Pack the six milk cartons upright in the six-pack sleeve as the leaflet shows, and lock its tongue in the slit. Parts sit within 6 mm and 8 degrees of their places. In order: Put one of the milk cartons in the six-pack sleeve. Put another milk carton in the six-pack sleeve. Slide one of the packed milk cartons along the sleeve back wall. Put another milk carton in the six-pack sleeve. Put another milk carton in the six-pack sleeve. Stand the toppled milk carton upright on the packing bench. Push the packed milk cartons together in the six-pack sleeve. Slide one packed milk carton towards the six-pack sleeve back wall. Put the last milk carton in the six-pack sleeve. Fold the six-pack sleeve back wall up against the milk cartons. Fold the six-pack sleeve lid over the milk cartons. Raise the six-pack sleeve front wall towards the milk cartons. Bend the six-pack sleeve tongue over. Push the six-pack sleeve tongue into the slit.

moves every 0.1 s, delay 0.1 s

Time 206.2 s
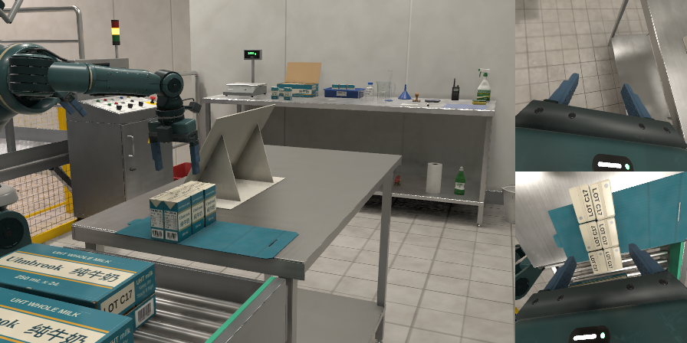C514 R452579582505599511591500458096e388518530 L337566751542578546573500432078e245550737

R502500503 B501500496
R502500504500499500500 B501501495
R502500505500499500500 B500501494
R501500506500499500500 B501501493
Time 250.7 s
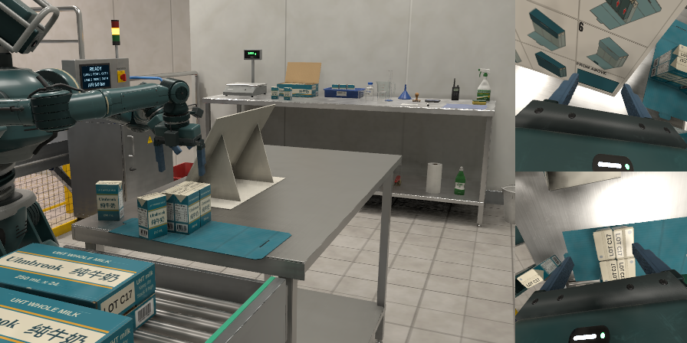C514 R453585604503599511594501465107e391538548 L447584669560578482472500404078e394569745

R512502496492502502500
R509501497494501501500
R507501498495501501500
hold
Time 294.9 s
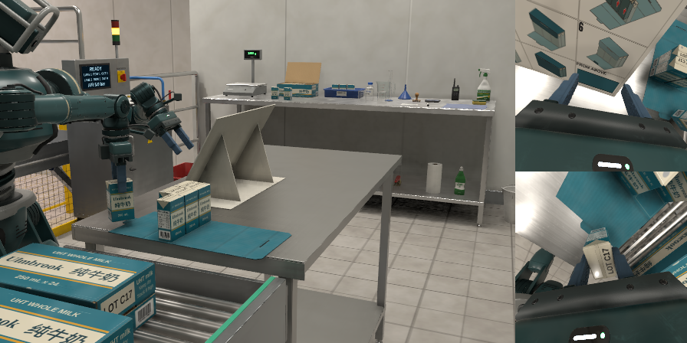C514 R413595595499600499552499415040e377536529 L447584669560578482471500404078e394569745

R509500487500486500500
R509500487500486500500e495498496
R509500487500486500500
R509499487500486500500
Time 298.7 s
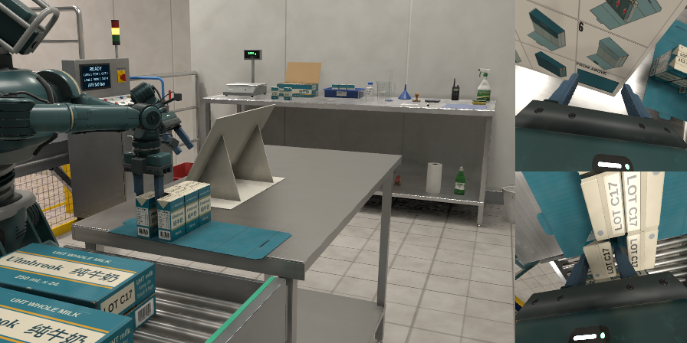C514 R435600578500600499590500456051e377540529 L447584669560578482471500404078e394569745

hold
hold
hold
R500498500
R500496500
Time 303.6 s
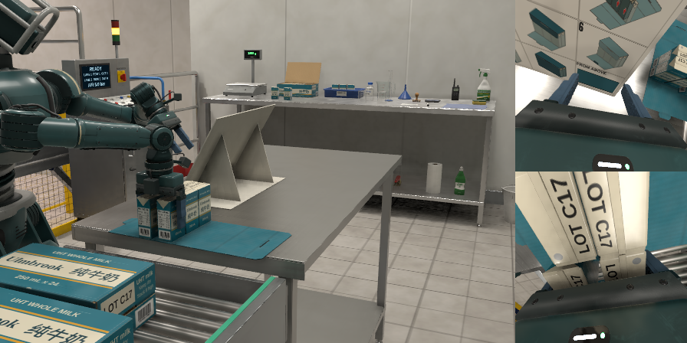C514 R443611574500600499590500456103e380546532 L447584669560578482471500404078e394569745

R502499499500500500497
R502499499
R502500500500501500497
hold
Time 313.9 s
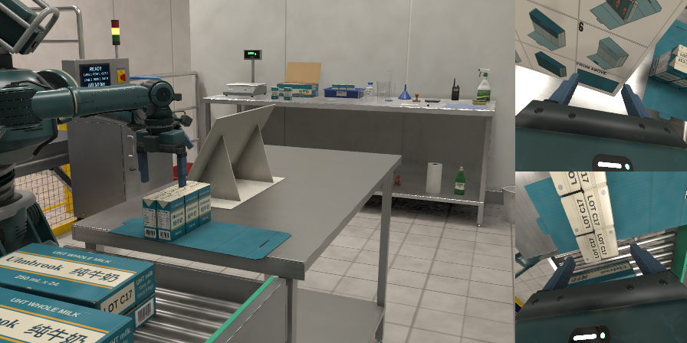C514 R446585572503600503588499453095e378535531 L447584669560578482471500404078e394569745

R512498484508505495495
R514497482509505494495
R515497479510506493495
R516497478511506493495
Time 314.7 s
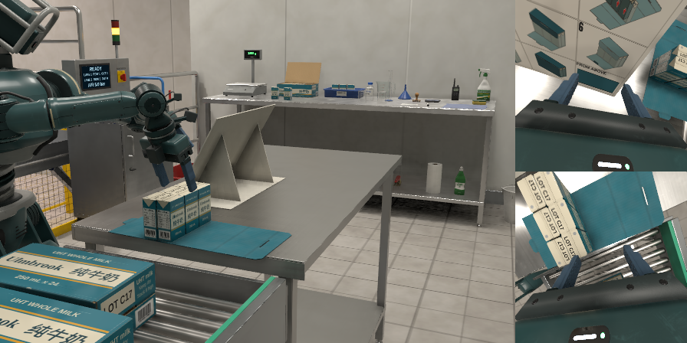C514 R458583557522594528580499440077e372541524 L447584669560578482471500404078e394569745

R509515487510504491495
R508519488510504490495
R507520489510504490495
R506521490510504490495
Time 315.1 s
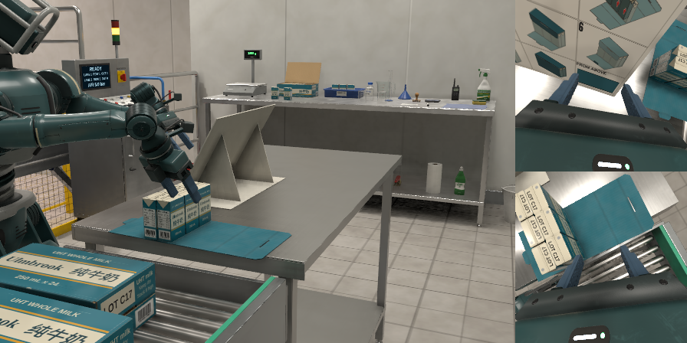C514 R462589550537583542576499434065e366549520 L447584669560578482471500404078e394569745

R506520490511504490495
R506521490511504491495
R506521489510504491495
R506524492508504492495
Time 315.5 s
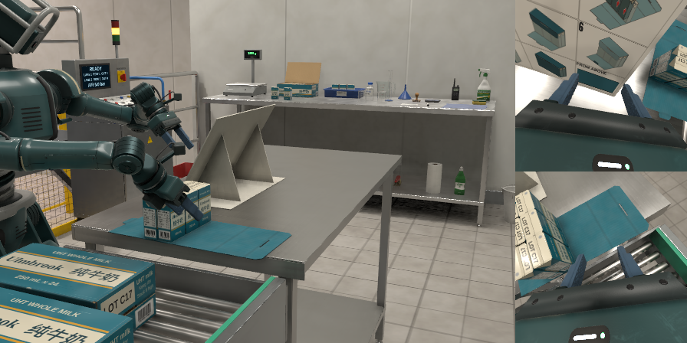C514 R464597546549572550572500431057e362556518 L447584669560578482471500404078e394569745

R506527494506503494495
R505529498504501496495
R504530501502501498495
R502527503500501500495
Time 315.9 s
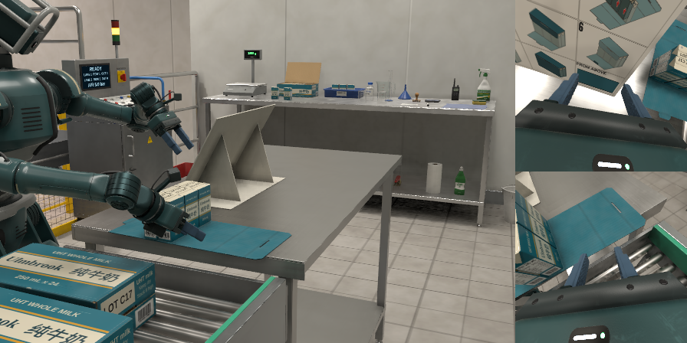C514 R467610544557561555569500428045e362566520 L447584669560578482471500404078e394569745

R502522503500500500495
R502517502500500500495
R501513501500500500495
R501507500499500500495
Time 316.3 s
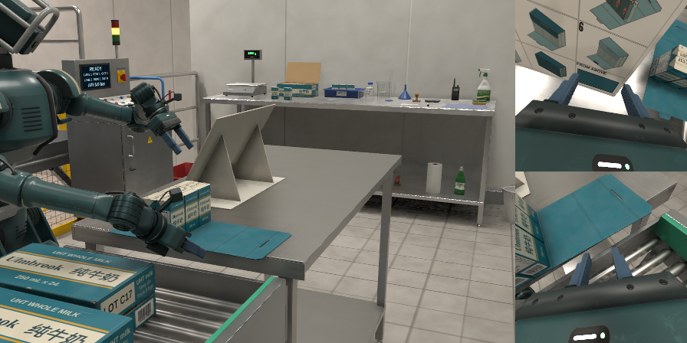C514 R468619545557561555569500427035e363570523 L447584669560578482471500404078e394569745

R500503500500500500495
R500500501500500500495
R500500500500500500495
R500499500500500500495
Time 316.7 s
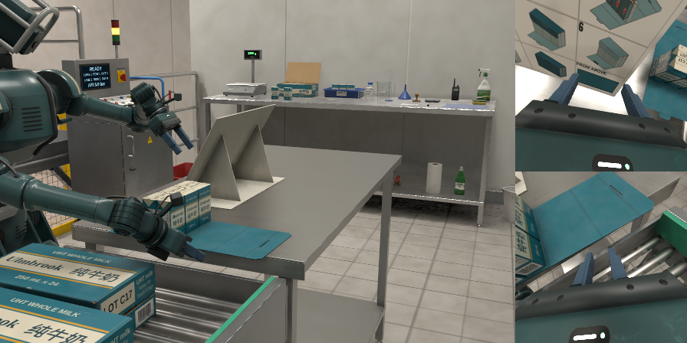C514 R468620545557561555569500428027e364570523 L447584669560578482471500404078e394569745

R500500500500500500495
R500500500500500500495
R500500500500500500495
R500500500500500500495
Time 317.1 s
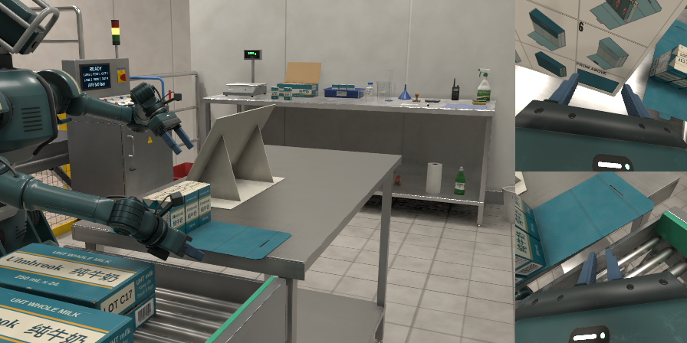C514 R468620545557561554569500428015e364570523 L447584669560578482471500404078e394569745

R500500500500500500495
R500500500500500500497
R500500500500500500497
hold
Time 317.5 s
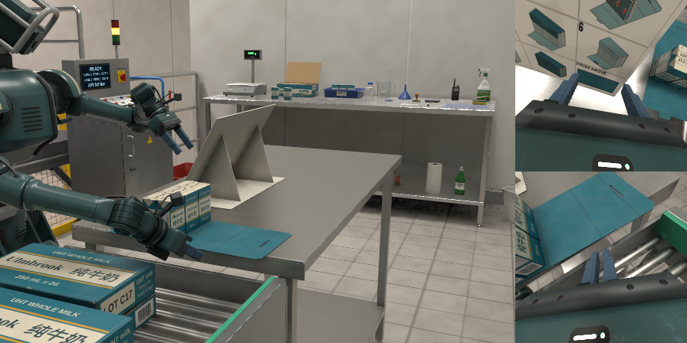C514 R468620545557561554569500428004e364570523 L447584669560578482471500404078e394569745

R500500500500500500497
R502502502
R503503504
R505505505
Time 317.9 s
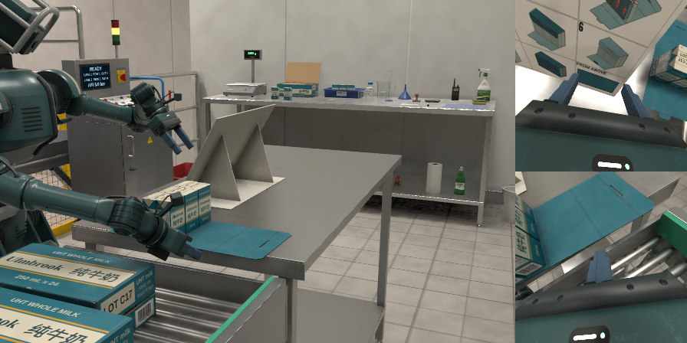C514 R468620545557561555569500428000e364570524 L447584669560578482471500404078e394569745

R506507506
R508508507
R508507507
R508507507
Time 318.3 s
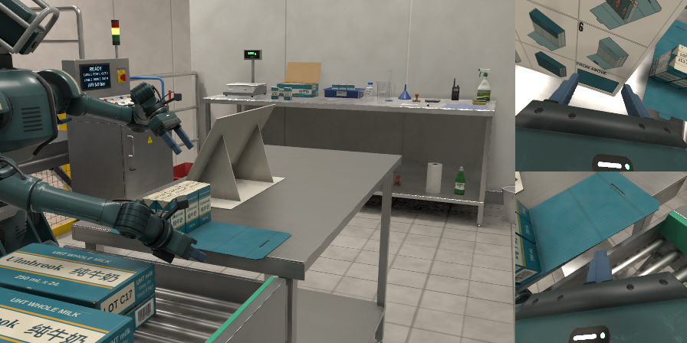C514 R471623548557561555569500428000e368572527 L447584669560578482471500404078e394569745

R507507506
R505506505
R504504503500500501500
hold
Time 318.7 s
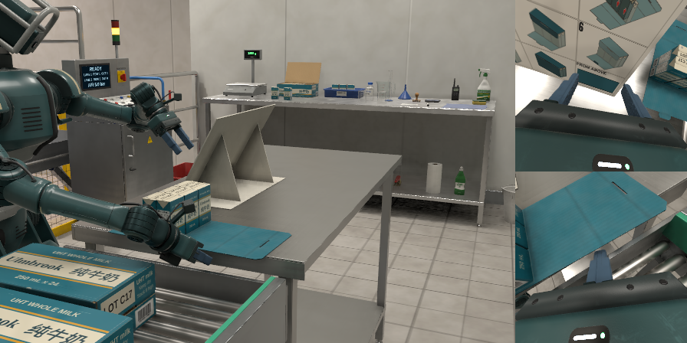C514 R474626550557561555569500428000e371573530 L447584669560578482471500404078e394569745

hold
hold
R499498500
R499496500500499499500
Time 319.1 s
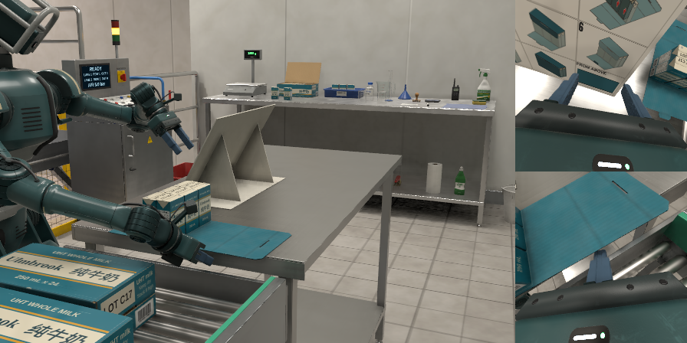C514 R474626551557562555569501428000e371573530 L447584669560578482471500404078e394569745

R499493500500498499500
R499492501500498499500
R501491502501497499500
R501491503501496499500
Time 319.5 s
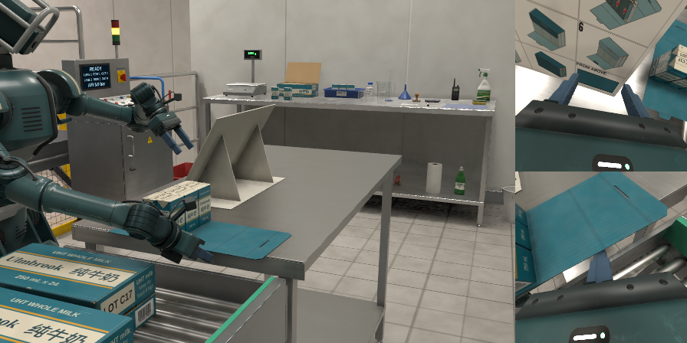C514 R474623551556561556571500429000e370572529 L447584669560578482471500404078e394569745

R503490504502495498500
R503489504502495498500
R504489504502495498500
R504490504502495498500
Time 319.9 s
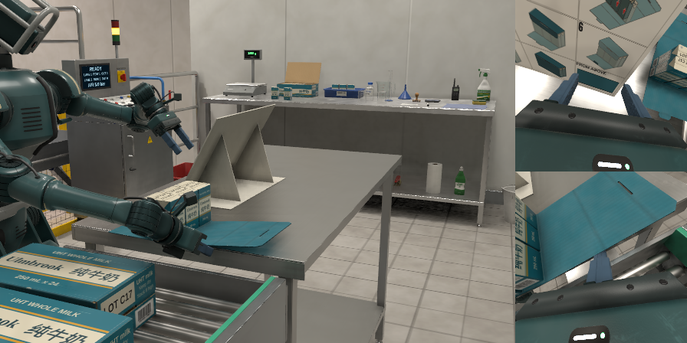C514 R474619552553559561576500434000e373571532 L447584669560578482471500404078e394569745

R502490505502495499500
R500489506502495499500
R498489507502495498500
R497490508502495498500
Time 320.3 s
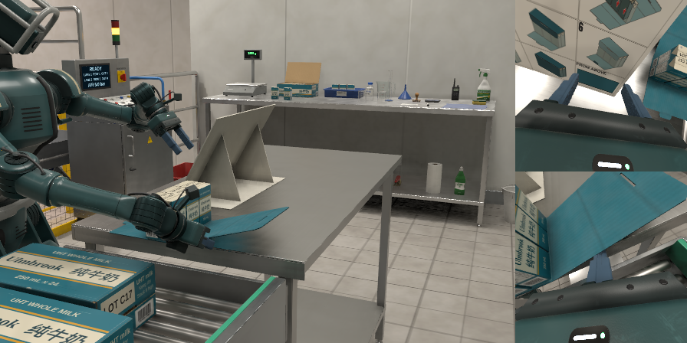C514 R474616553550557566580500439000e375570533 L447584669560578482471500404078e394569745

R496491509502495499500
R496491510502495499500
R496492509502495499500
R496494508502496499500
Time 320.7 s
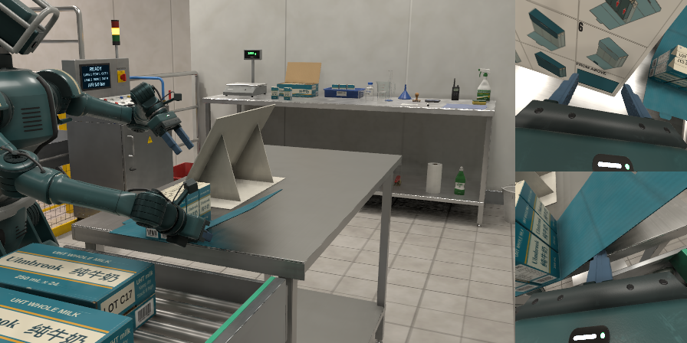C514 R473612555547554570583500445000e375570533 L447584669560578482471500404078e394569745

R497496507502497499500
R498497506
hold
R499500505500499500500
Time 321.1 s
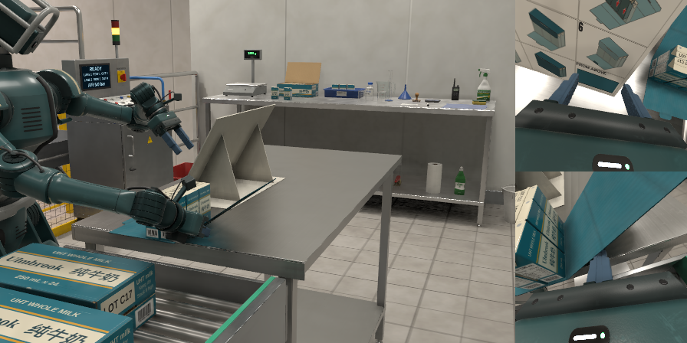C514 R472610556545552573585500448000e375569532 L447584669560578482471500404078e394569745

R500500504
hold
hold
hold
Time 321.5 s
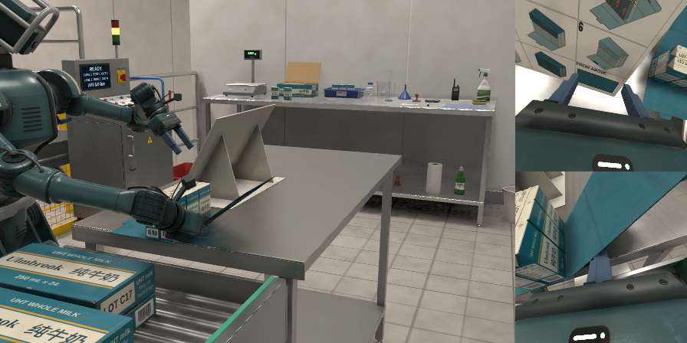C514 R472610557544552573586500448000e375569532 L447584669560578482471500404078e394569745

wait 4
R499499503
R498497504
R496496504
R495494504
R494493504
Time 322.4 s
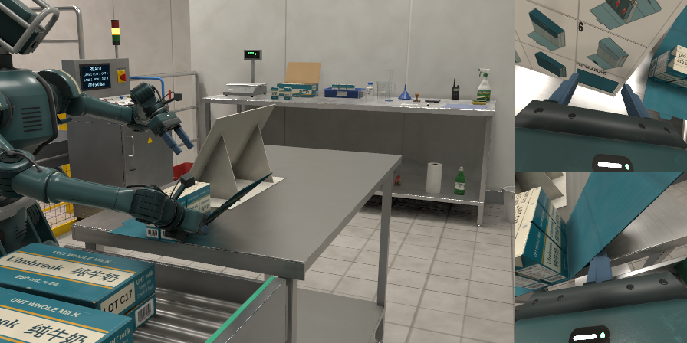C514 R471608557544552573586500448000e373569530 L447584669560578482471500404078e394569745

R493493505e491495490
R492492505
R491492505
R490493505
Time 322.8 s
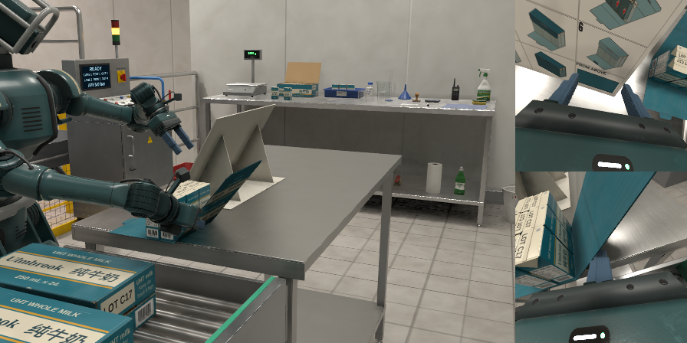C514 R467605559544552573586500448000e369567526 L447584669560578482471500404078e394569745

R490493505
R490494505
R490495505
R490496505
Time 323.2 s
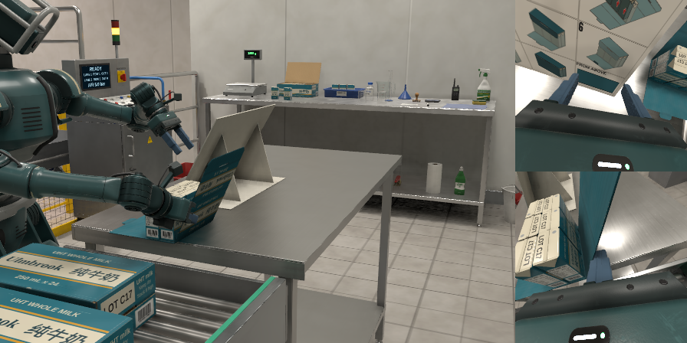C514 R463603560544552573586500448000e364566522 L447584669560578482471500404078e394569745

R489496505
R489497505
R489498505
R491499505
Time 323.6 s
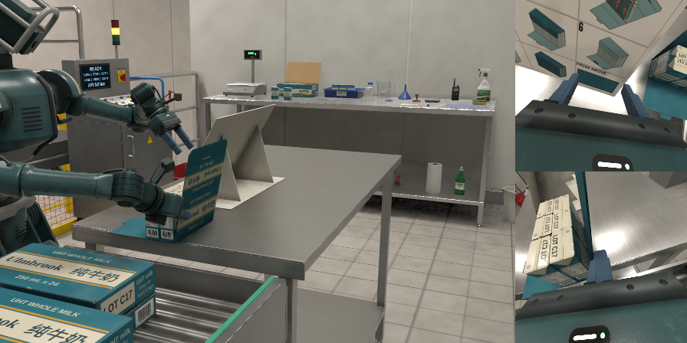C514 R459601562544552573586500448000e360566519 L447584669560578482471500404078e394569745

R492499504
R494500503
R496500502
hold
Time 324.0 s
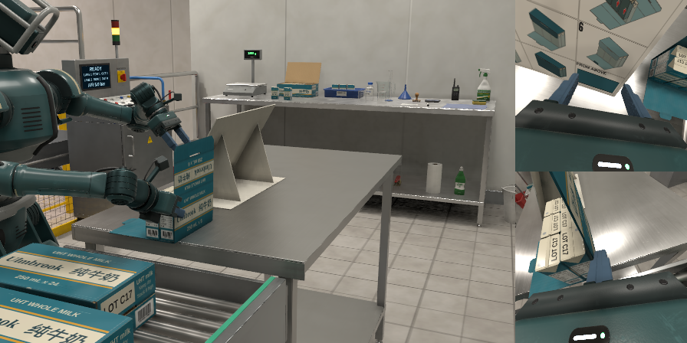C514 R456601564544552573586500448000e357565518 L447584669560578482471500404078e394569745

R499500500
hold
hold
hold
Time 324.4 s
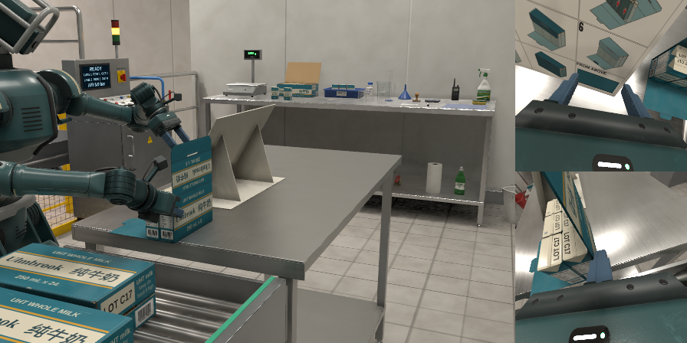C514 R455601564544552573586500448000e357565517 L447584669560578482471500404078e394569745

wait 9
R502497499
R505492499
R508486498
R510482498500499500500
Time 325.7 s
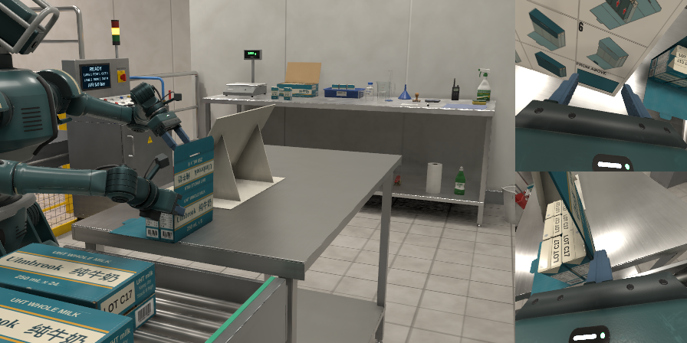C514 R457598563544552573586500449000e358564518 L447584669560578482471500404078e394569745

R510479499
R509476501500498500500
R507474502500498500500
R507473502500498500500
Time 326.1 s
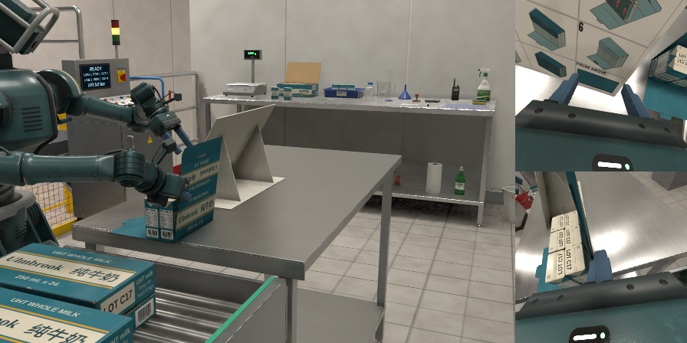C514 R461590563542552574587500451000e362562519 L447584669560578482471500404078e394569745

R507472504501498500500
R508472504501497500500
R507473503500497500500
R507474503500497500500
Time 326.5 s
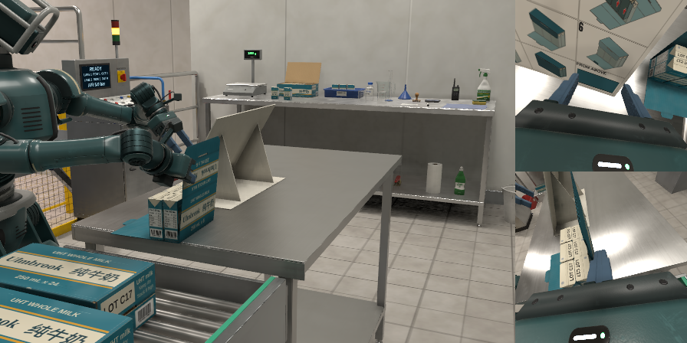C514 R464577564539551576589500454000e367557522 L447584669560578482471500404078e394569745

R506475503
R506477503501498500500
R504482501
R503490501500499500500
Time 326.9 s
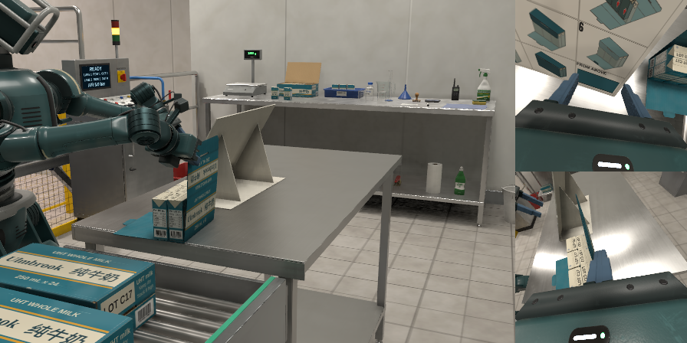C514 R466568565537551578590501457000e372553525 L447584669560578482471500404078e394569745

hold
R500498500
R500500500
hold
R500500500
